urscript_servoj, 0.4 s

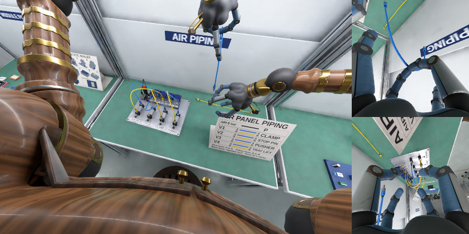R joints 60 109 -107 134 96 -32 -46, 536 -111 344, 15 53 -84, -44 79 42, 70, tips 0 -45 179, 45 0 179, 0 45 179, -44 0 179. L joints 37 108 -77 109 87 -64 -11, 729 -42 603, 49 -39 -78, 12 91 -39, 0, tips 0 7 164, 116 0 177, -1 -10 164, -129 0 171. Torso joints 444. Base. Camera 101 5 872, 49 13 -86, 25 -97 -1
servoj([1.0467, 1.9092, -1.8637, 2.3446, 1.6779, -0.5585, -0.7983]) # right
rq_move(164) # right
set_thumb([0.000, -0.045, 0.179]) # right
set_index([0.045, 0.000, 0.179]) # right
set_middle([0.000, 0.045, 0.179]) # right
set_ring([-0.044, 0.000, 0.179]) # right
servoj([0.6515, 1.8833, -1.3451, 1.9064, 1.5099, -1.1222, -0.1927]) # left
rq_move(255) # left
set_thumb([0.000, 0.007, 0.164]) # left
set_index([0.116, 0.000, 0.177]) # left
set_middle([-0.001, -0.010, 0.164]) # left
set_ring([-0.129, 0.000, 0.171]) # left
set_torso([0.444])
set_base([0.000, 0.000, 0.0000])

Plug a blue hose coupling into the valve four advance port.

servoj([1.0537, 1.9106, -1.8627, 2.3491, 1.6789, -0.5580, -0.8029]) # right
servoj([0.6497, 1.8860, -1.3433, 1.9099, 1.5091, -1.1233, -0.1869]) # left
set_thumb([0.000, -0.012, 0.146]) # left
set_middle([0.000, 0.019, 0.137]) # left
set_ring([-0.130, 0.000, 0.171]) # left
set_base([0.000, 0.048, 0.1708])
